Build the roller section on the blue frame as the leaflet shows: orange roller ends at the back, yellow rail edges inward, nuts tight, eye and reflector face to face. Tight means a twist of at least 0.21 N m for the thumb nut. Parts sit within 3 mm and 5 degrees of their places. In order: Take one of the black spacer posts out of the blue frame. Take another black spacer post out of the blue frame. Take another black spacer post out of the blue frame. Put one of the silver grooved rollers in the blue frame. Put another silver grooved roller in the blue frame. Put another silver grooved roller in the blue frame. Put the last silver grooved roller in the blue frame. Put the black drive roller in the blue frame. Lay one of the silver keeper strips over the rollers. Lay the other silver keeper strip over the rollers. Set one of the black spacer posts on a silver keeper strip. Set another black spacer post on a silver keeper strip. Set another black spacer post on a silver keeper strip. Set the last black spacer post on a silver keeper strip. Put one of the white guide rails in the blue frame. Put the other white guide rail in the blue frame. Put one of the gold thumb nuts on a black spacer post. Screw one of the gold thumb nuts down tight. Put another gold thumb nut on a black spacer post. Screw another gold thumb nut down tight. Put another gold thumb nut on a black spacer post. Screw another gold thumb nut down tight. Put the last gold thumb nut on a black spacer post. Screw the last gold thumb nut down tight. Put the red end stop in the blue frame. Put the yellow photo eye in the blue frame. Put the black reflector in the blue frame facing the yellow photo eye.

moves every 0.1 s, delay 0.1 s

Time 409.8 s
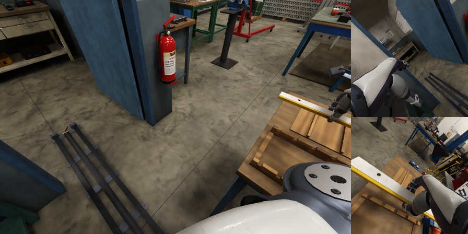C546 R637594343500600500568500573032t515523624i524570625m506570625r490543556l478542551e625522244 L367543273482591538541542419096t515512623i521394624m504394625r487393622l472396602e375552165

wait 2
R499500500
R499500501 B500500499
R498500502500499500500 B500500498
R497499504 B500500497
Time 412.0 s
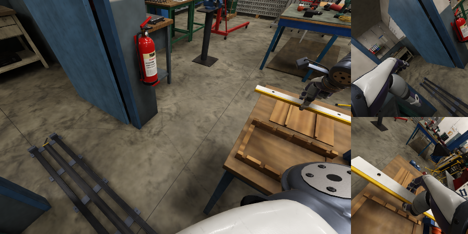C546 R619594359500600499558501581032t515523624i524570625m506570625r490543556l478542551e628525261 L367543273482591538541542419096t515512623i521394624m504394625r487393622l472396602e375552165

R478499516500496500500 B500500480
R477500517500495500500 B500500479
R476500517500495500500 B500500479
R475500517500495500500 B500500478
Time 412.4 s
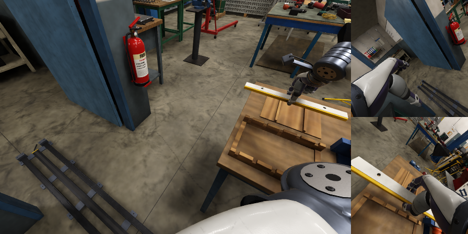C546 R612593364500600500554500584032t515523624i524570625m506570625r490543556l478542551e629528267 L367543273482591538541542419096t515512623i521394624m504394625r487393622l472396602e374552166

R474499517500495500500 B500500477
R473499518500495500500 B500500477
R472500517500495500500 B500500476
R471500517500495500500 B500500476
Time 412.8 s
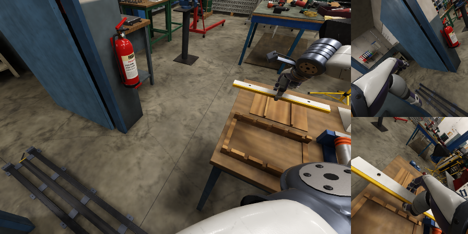C546 R600593372500600500547500588032t515523624i524570625m506570625r490543556l478542551e628533277 L367543273482591538541542419096t515512623i521394624m504394625r487393622l472396602e375552165

R471499517500494500500 B500500475
R470499516500494500500 B500500475
R469500515500495500500 B500500475
R469500515500495500500 B499500475
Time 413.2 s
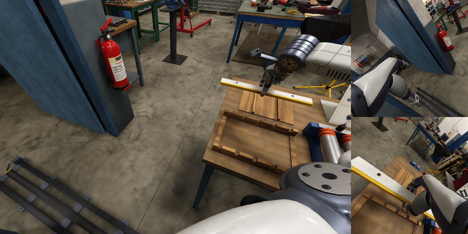C547 R590593378500600499541501591032t515523624i524570625m506570625r490543556l478542551e628539286 L367543273482591538541542419096t515512623i521394624m504394625r487393622l472396602e374552166

R469500515500494500500 B499500475
R468499514500494500500 B500500475
R467499514500494500500 B501500474
R466500514500495500500 L499500500 B500500474
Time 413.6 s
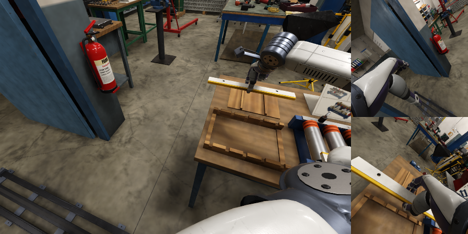C546 R576593385500600499533501594032t515523624i524570625m506570625r490543556l478542551e623548299 L367543273482591538541542419096t515512623i521394624m504394625r487393622l472396602e375552165

R466500513501495500500 B500500474
R466499510501494500500 B500500474
R467499510500494500500 B500500475
R467500510500494500500 B500500475
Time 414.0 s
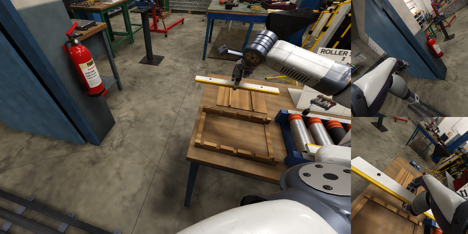C547 R563593390500600500526500597032t515523624i524570625m506570625r490543556l478542551e617557309 L367543273482591538541542419096t515512623i521394624m504394625r487393622l472396602e375552165

R467500510500495500500 B500500475
R467499509500495500500 B500500475
R467499508500495500500 B500500476
R468500507500494500500 B500500476
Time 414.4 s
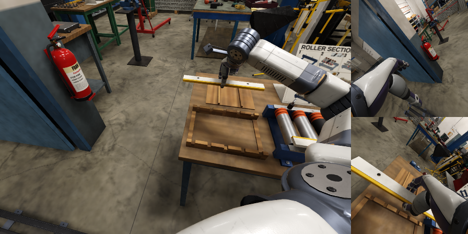C547 R552593393500600500520500598032t515523624i524570625m506570625r490543556l478542551e610565317 L367543273482591538541542419096t515512623i521394624m504394625r487393622l472396602e374552166

R469500507500495500500 B500500476
R469500506500495500500 B500500477
R469499505500495500500 B500500478
R470499504500495500500e480504514 B500500478
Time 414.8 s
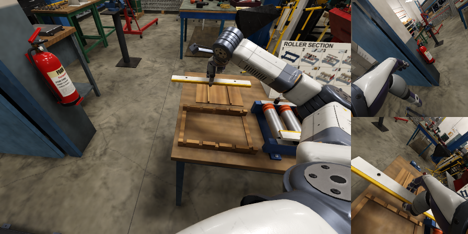C547 R537593397500600499512501599032t515523624i524570625m506570625r490543556l478542551e600570326 L367543273482591538541542419096t515512623i521394624m504394625r487393622l472396602e375552165

R471499503500495500500 B500500479
R472499503501496500500 B500500479
R472500503500496500500 B500500480
R474500503500496500500 B500500481
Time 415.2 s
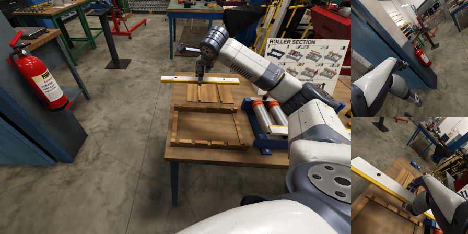C546 R525593398500600500505500600032t515523624i524570625m506570625r490543556l478542551e592571331 L367543273482591538541542419096t515512623i521394624m504394625r487393622l472396602e375552165

R475500502500496500500 B500500482
R476499501501496500500 B500500483
R477499501500496500500 B500500483
R478499500500496500500 B500500484
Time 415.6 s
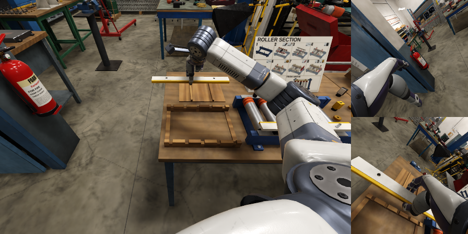C547 R515593399500600500499500600032t515523624i524570625m506570625r490543556l478542551e584573335 L367543273482591538541542419096t515512623i521394624m504394625r487393622l472396602e375552165

R480500500500497500500 B500500485
R481500500500497501500 B500500486
R482499500500497501500 B500500487
R484499500500497500500 B500500488
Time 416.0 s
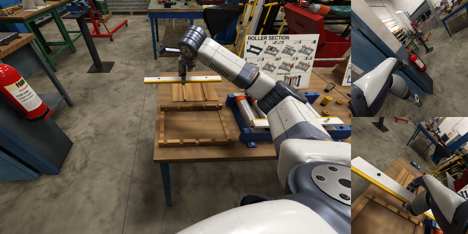C547 R507594399500600499495501600032t515523624i524570625m506570625r490543556l478542551e578574338 L367543273482591538541542419096t515512623i521394624m504394625r487393622l472396602e375552165

R485499500 B500500489
R487499500500498500500 B500500491
R487499499 B500500492
R490500499500498500500 B500500492
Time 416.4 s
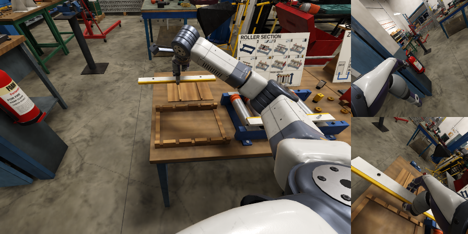C547 R501593399500600499491501600032t515523624i524570625m506570625r490543556l478542551e573574339 L367543273482591538541542419096t515512623i521394624m504394625r487393622l472396602e375552165

R491500499 B500500493
R493499500500499500500 B500500495
R494499500500499500500 B500500496
R496499500 B500500497
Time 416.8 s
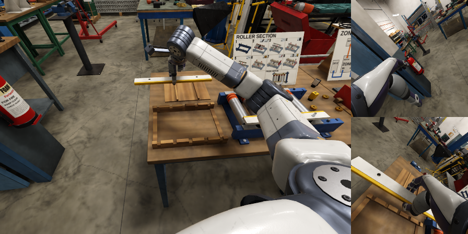C547 R497593399500600499490501599032t515523624i524570625m506570625r490543556l478542551e570574340 L367543273482591538541542419096t515512623i521394624m504394625r487393622l472396602e375552165

R497499499
hold
hold
hold
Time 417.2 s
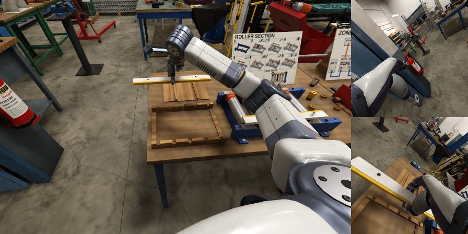C547 R496593399500600499489501599032t515523624i524570625m506570625r490543556l478542551e569574340 L367543273482591538541542419096t515512623i521394624m504394625r487393622l472396602e375552165

hold
B498496500
B495488500
B492479500
B488470500
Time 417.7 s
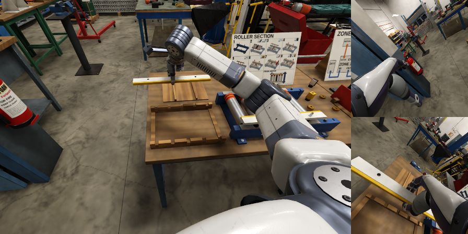C546 R496593399501600499489501599032t515523624i524570625m506570625r490543556l478542551e569574340 L367543273482591538541542419096t515512623i521394624m504394625r487393622l472396602e375552165

B485462501
B483455501
B480449501
B477444501
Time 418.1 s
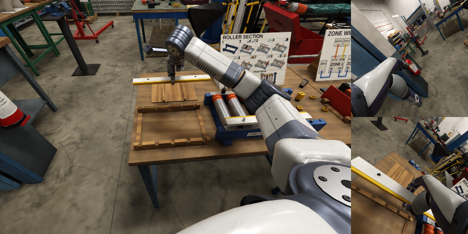C546 R496593399500600499489501599032t515523624i524570625m506570625r490543556l478542551e567574340 L367543273482591538541542419096t515512623i521394624m504394625r487393622l472396602e372552165

B476440501
B476437501
B474434501
B474434501
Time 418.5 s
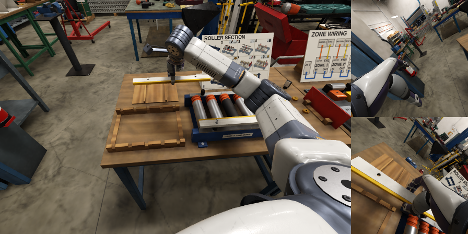C546 R496593399500600499489501599032t515523624i524570625m506570625r490543556l478542551e566574340 L367543273482591538541542419096t515512623i521394624m504394625r487393622l472396602e371552165

B474434500
B475437500
B476439501
B477444501
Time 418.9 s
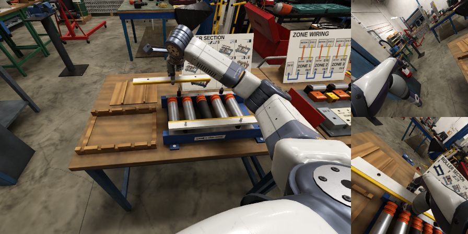C546 R496593399500600499489501599032t515523624i524570625m506570625r490543556l478542551e565574340 L367542273482591538541542419096t515512623i521394624m504394625r487393622l472396602e371552165

B479449501
B482454501
B485461501
B487469500
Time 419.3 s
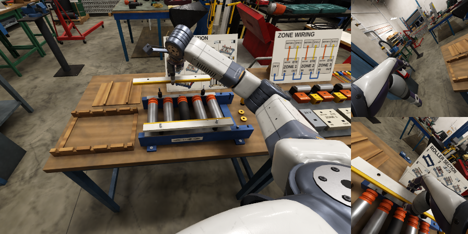C546 R496593399500600499489501599032t515523624i524570625m506570625r490543556l478542551e566574340 L367542273482591538541542419096t515512623i521394624m504394625r487393622l472396602e372552165

B490477500
B494486500
B498494500
hold
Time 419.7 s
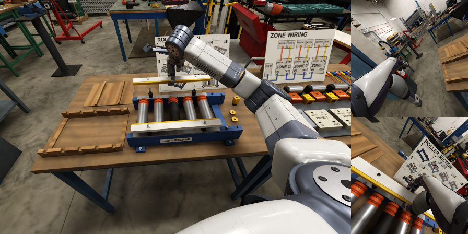C546 R496593399500600499489501599032t515523624i524570625m506570625r490543556l478542551e568574340 L367542273482591538541542419096t515512623i521394624m504394625r487393622l472396602e374552165

hold
hold
hold
hold
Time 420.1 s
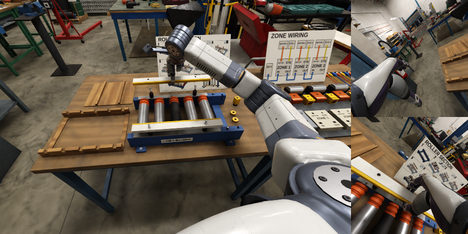C546 R496593399500600499489501599032t515523624i524570625m506570625r490543556l478542551e570574340 L367543273482591538541542419096t515512623i521394624m504394625r487393622l472396602e375552165

hold
hold
hold
hold
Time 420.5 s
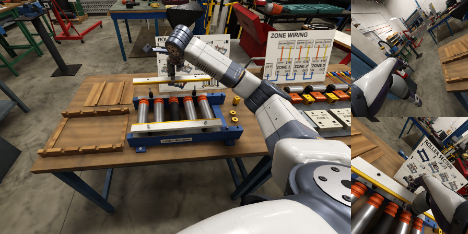C547 R496593399500600499489501599032t515523624i524570625m506570625r490543556l478542551e569574340 L367543273482591538541542419096t515512623i521394624m504394625r487393622l472396602e375552165

hold
hold
hold
hold
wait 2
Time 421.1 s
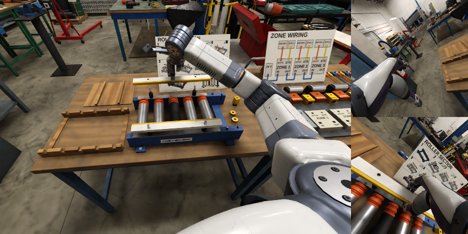C547 R496593399500600499489501599032t515523624i524570625m506570625r490543556l478542551e569574340 L367543273482591538541542419096t515512623i521394624m504394625r487393622l472396602e375552165

R500504500
R500508500500501500500
R500512501
R499512501500501500500
R500513501500501500500
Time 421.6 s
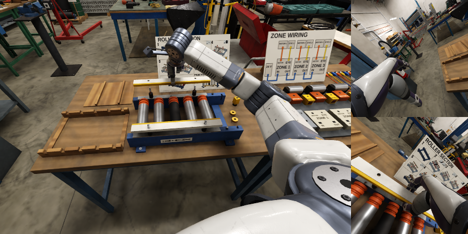C547 R496595399500600499490501599032t515523624i524570625m506570625r490543556l478542551e569576340 L367543273482591538541542419096t515512623i521394624m504394625r487393622l472396602e375552165

R501512500
R501509500500501500500
R501506500
R500503500
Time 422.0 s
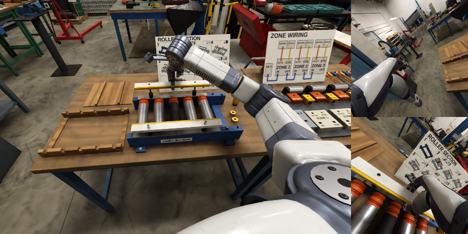C547 R496601400500600499491501600032t515523624i524570625m506570625r490543556l478542551e570578339 L367543273482591538541542419096t515512623i521394624m504394625r487393622l472396602e375552165

hold
R500500500
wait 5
Rt502522494i498489497m500491497
hold
R500500499
R500501498
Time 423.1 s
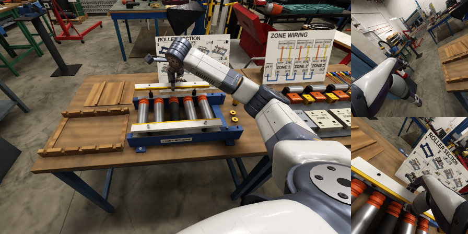C547 R496602400500600499491501600032t515523624i524570625m506570625r490543556l478542551e570578339 L367543273482591538541542419096t515512623i521394624m504394625r487393622l472396602e375552165

R501502498
R501503498
R500504499
R500505500
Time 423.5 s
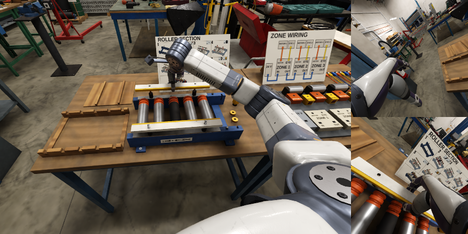C547 R496602399500600499491501600032t515523624i524570625m506570625r490543556l478542551e570579339 L367543273482591538541542419096t515512623i521394624m504394625r487393622l472396602e375552165

R500505500
R500504500
R500502499
R500501499
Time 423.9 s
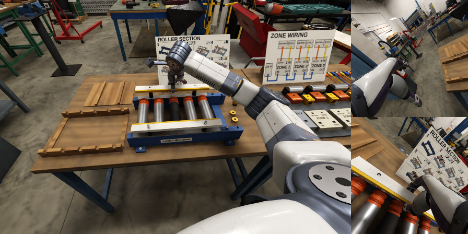C547 R496605399500600499491501600032t515523624i524570625m506570625r490543556l478542551e571579338 L367543273482591538541542419096t515512623i521394624m504394625r487393622l472396602e375552165

hold
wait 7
R500501501
R500503501
R500506500
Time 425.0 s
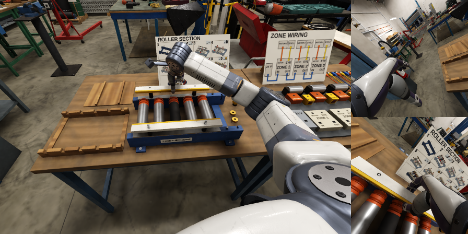C547 R496605399500600499491501600032t515523624i524570625m506570625r490543556l478542551e571580338 L367543273482591538541542419096t515512623i521394624m504394625r487393622l472396602e375552165

R500507500
R500507499
R500506499
R500505499
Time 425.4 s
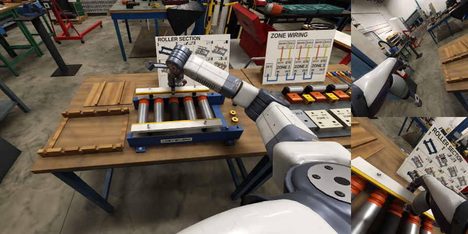C547 R496608399500600499491501600032t515523624i524570625m506570625r490543556l478542551e571581338 L367543273482591538541542419096t515512623i521394624m504394625r487393622l472396602e375552165

R501504500
R500503500500501500500
R500502500
hold
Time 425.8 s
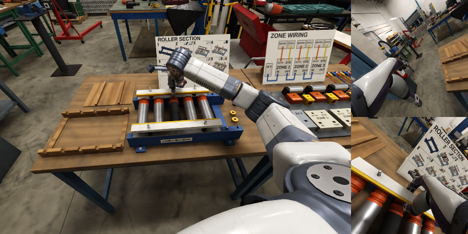C547 R497610399500600499492501600032t515523624i524570625m506570625r490543556l478542551e571582337 L367543273482591538541542419096t515512623i521394624m504394625r487393622l472396602e375552165

hold
hold
Rt501523494i499489498
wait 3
R500502500t501521494
R500503499t501520495i499489498m500491498
Ri499490498m500492499
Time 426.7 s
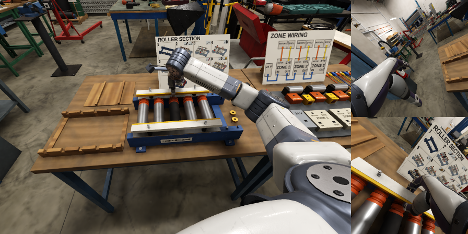C546 R496610399500600499492501600027t515526623i524569625m506569625r490543555l478542551e571582338 L367543273482591538541542419096t515512623i521394624m504394625r487393622l472396602e375552165

Rt501514496i499491498
Rt501512497i499493498m500494499
Rt501509498i499494499m500496499
Rt501506499i499496499m500497499
Rt501505499m500498499r500500501
R500503500t500502500i500498500m500499500
Rt500501500i501500500r500500499
Rt500498500i500502500m500502500r500500499
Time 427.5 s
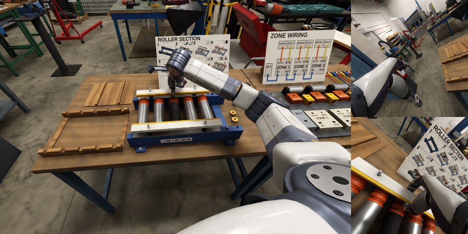C546 R496610399500600500492500600029t515525624i524569625m507570625r490543556l479542551e571582338 L367543273482591538541542419096t515512623i521394624m504394625r487393622l472396602e375552165

Rt500496500i500504500m500504500
Rt500490500i500509500m500510500r500499502l500499501
Rt500490500i500509500r500499504l501497503
Rt500494501i500506500r500498507l500498505
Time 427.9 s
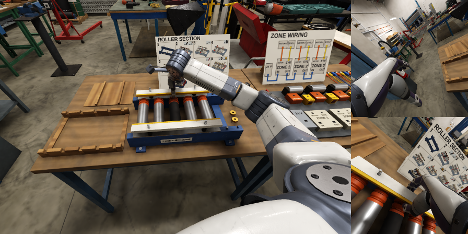C547 R496611399500600499492501600042t515519624i524576626m507577626r490543556l479541551e571582337 L367543273482591538541542419096t515512623i521394624m504394625r487393622l472396602e375552165

Ri500502500m499501500r500498508l500499505
Rl500499505
Rr500499504l500500504
Rr500500502
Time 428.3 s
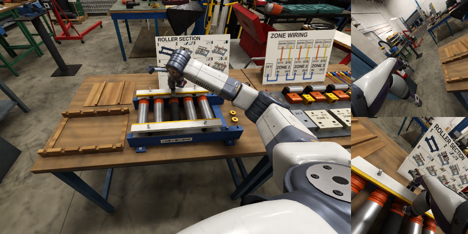C546 R496611399500600499492501600050t514515625i524580626m506580626r490540564l479539558e571582337 L367543273482591538541542419096t515512623i521394624m504394625r487393622l472396602e375552165

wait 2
R500498500 L500498500
R500493500e501490500 L500493500e500492500
R500484500e501482500 L500484500e500484500
R500476500e501475500 L500476500e500476500
